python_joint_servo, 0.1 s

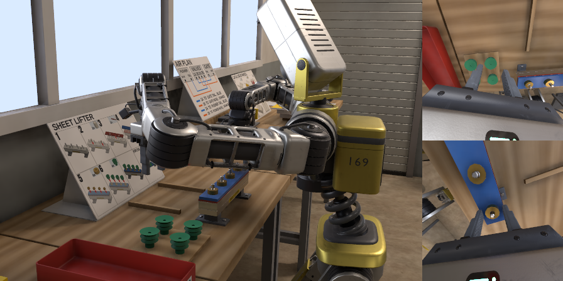R joints 105 60 -97 140 -81 88 1, 283 -191 103, 1 0 -100, 98 -21 1, 43. L joints 98 38 -79 101 99 -104 -139, 429 149 180, 0 0 -100, -41 -91 0, 43. Torso joints 374. Base. Camera -4 1193 526, 25 -94 -24, -96 -27 2
right.servo_j([1.837, 1.052, -1.699, 2.452, -1.414, 1.535, 0.026])
right.gripper.move(0.043)
left.servo_j([1.707, 0.671, -1.379, 1.769, 1.735, -1.819, -2.431])
left.gripper.move(0.043)
torso.move(0.374)
base.move(0.000, 0.000, 0.000)

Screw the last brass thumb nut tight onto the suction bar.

right.servo_j([1.816, 1.056, -1.681, 2.453, -1.420, 1.540, -0.473])
left.servo_j([1.706, 0.672, -1.380, 1.770, 1.734, -1.817, -2.431])
torso.move(0.375)
